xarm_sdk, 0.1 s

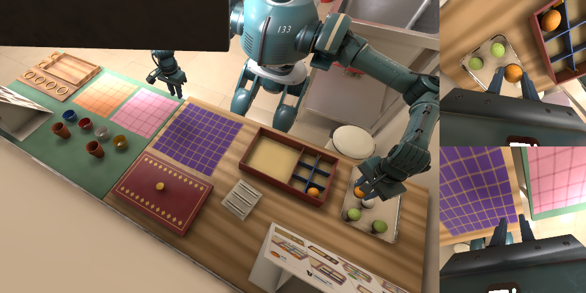R 382 -265 122, 0 0 -100, 0 -100 0, 26. L 431 497 106, 0 0 -100, -66 -75 0, 35. Base. Camera 860 268 785, -44 -31 -85, -51 86 -5
right.set_servo_cartesian([382.1, -265.2, 121.6, 179.9, 0.0, 0.0])
right.set_gripper_position(203)
left.set_servo_cartesian([431.4, 496.8, 106.1, 180.0, 0.3, -41.3])
left.set_gripper_position(272)
base.move(0.0, 0.0, 0.0)

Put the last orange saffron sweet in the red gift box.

left.set_servo_cartesian([446.0, 434.5, 103.1, 179.7, 0.1, -41.3])
left.set_gripper_position(260)
